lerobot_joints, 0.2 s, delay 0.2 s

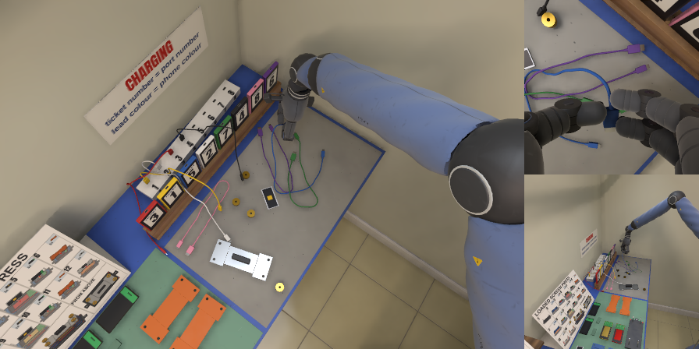R joints -9 132 -76 82 6 45 -153, 254 -1098 960, 12 -3 -99, -23 -97 0, 6, tips 0 -17 158, 15 8 161, -15 15 160. Torso joints 596. Base. Camera 427 -610 1880, -8 -35 -94, -98 19 1
{"j1.pos": -8.8, "j2.pos": 131.8, "j3.pos": -75.6, "j4.pos": 82.5, "j5.pos": 6.2, "j6.pos": 45.4, "j7.pos": -152.9, "grip.pos": 4, "thumb_x.pos": 0.0, "thumb_y.pos": -16.8, "thumb_z.pos": 158.2, "index_x.pos": 15.2, "index_y.pos": 7.7, "index_z.pos": 160.9, "middle_x.pos": -15.2, "middle_y.pos": 15.4, "middle_z.pos": 159.5, "t1.pos": 595.9, "forward.pos": 0.0, "left.pos": 0.0, "turn_left.pos": 0.0}

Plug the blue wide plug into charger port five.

{"j1.pos": -0.9, "j2.pos": 134.6, "j3.pos": -73.1, "j4.pos": 87.3, "j5.pos": -6.3, "j6.pos": 43.4, "j7.pos": -150.8, "grip.pos": 0, "thumb_x.pos": 0.0, "thumb_y.pos": -12.3, "thumb_z.pos": 156.0, "index_x.pos": 15.2, "index_y.pos": 3.5, "index_z.pos": 157.7, "middle_x.pos": -15.2, "middle_y.pos": 13.5, "middle_z.pos": 158.2, "t1.pos": 596.9, "forward.pos": 0.0, "left.pos": 0.0, "turn_left.pos": 0.0}
